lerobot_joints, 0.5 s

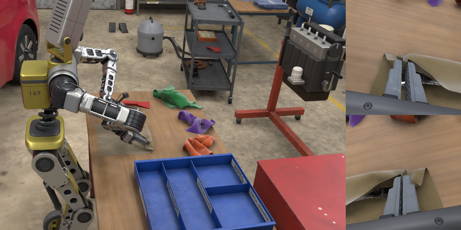R joints 76 21 -127 119 4 -90 125, 415 -77 40, 82 1 -58, 0 -100 -1, 2. L joints 73 35 -126 124 -4 -85 119, 415 132 41, 82 0 -57, -1 -100 0, 7. Torso joints 432. Base. Camera 86 -1706 1130, 24 84 -49, 97 -23 7
{"right_j1.pos": 75.8, "right_j2.pos": 21.5, "right_j3.pos": -127.2, "right_j4.pos": 119.3, "right_j5.pos": 4.3, "right_j6.pos": -89.6, "right_j7.pos": 124.6, "right_grip.pos": 2, "left_j1.pos": 73.5, "left_j2.pos": 35.3, "left_j3.pos": -126.2, "left_j4.pos": 124.2, "left_j5.pos": -4.0, "left_j6.pos": -84.9, "left_j7.pos": 119.1, "left_grip.pos": 7, "t1.pos": 431.6, "forward.pos": 0.0, "left.pos": 0.0, "turn_left.pos": 0.0}

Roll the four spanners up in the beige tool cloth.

{"right_j1.pos": 74.4, "right_j2.pos": 21.0, "right_j3.pos": -128.1, "right_j4.pos": 119.4, "right_j5.pos": 3.0, "right_j6.pos": -91.2, "right_j7.pos": 125.1, "right_grip.pos": 0, "left_j1.pos": 70.6, "left_j2.pos": 36.1, "left_j3.pos": -125.5, "left_j4.pos": 124.5, "left_j5.pos": -6.4, "left_j6.pos": -85.9, "left_j7.pos": 118.5, "left_grip.pos": 6, "t1.pos": 432.0, "forward.pos": -0.2, "left.pos": 0.0, "turn_left.pos": 0.0}
